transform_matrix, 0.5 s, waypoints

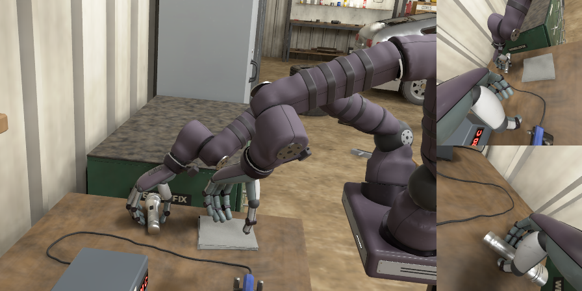R 741 163 895, 0 0 -100, 94 34 0, 37, tips 15 16 140, 21 68 140, 4 68 140, -13 68 136, -27 71 121. L 510 385 1035, 0 0 -100, -70 71 0, 47, tips 15 -11 139, 21 -73 140, 4 -74 140, -12 -75 136, -27 -77 121. Camera 483 1233 1482, 8 -94 -32, -99 -11 7
right matrix: -0.341 0.940 -0.001 0.741 0.940 0.341 0.003 0.163 0.003 0.000 -1.000 0.895; gripper: 0.037; thumb: 0.015 0.016 0.140; index: 0.021 0.068 0.140; middle: 0.004 0.068 0.140; ring: -0.013 0.068 0.136; little: -0.027 0.071 0.121
left matrix: -0.709 -0.705 0.002 0.510 -0.705 0.709 -0.001 0.385 -0.001 -0.002 -1.000 1.035; gripper: 0.047; thumb: 0.015 -0.011 0.139; index: 0.021 -0.073 0.140; middle: 0.004 -0.074 0.140; ring: -0.012 -0.075 0.136; little: -0.027 -0.077 0.121

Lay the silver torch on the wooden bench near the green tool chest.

right matrix: -0.393 0.919 -0.003 0.720 0.919 0.394 0.002 0.170 0.003 -0.002 -1.000 0.947; gripper: 0.049; thumb: 0.015 0.009 0.139; index: 0.021 0.074 0.140; middle: 0.004 0.074 0.140; ring: -0.013 0.074 0.136; little: -0.027 0.077 0.121
left matrix: -0.709 -0.705 0.002 0.510 -0.705 0.709 0.000 0.385 -0.001 -0.002 -1.000 1.035; middle: 0.004 -0.073 0.141; ring: -0.012 -0.074 0.136; little: -0.027 -0.076 0.121
